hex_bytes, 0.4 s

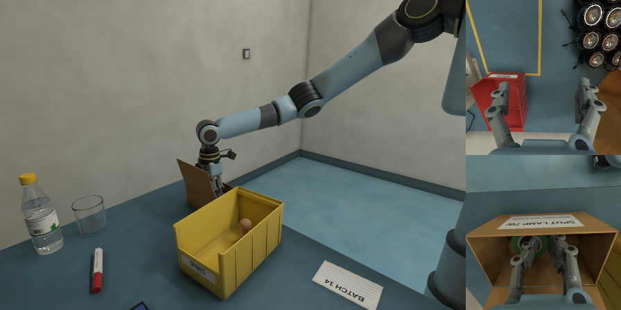R -80 444 752, 0 100 0, 70 0 -71, 15. L 397 259 -27, 0 100 0, 70 0 -71, 104. Camera 473, -1 36 93, 100 2 0

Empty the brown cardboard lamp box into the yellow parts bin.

7FB843505800800800F42800800800800800800000
